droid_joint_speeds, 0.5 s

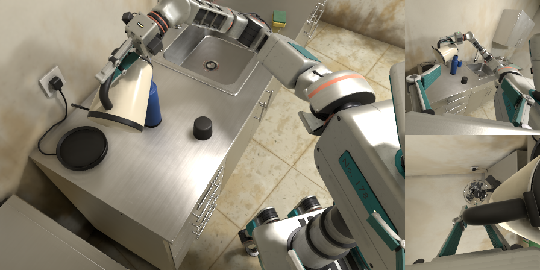R joints 81 74 -47 97 -93 62 53, 657 -422 419, 80 52 -31, -17 -30 -94, 22. L joints 69 39 -10 134 -92 79 -6, 329 85 487, 10 -98 -14, -99 -11 5, 144. Torso joints 306. Camera 581 158 990, -17 -52 -84, -96 27 2

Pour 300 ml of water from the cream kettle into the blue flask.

[-0.03, 0.01, 0.01, 0.01, 0.03, -0.05, 0.00, 1.00, 0.00, 0.00, 0.00, 0.00, 0.00, 0.00, 0.00, 0.00, 0.000]
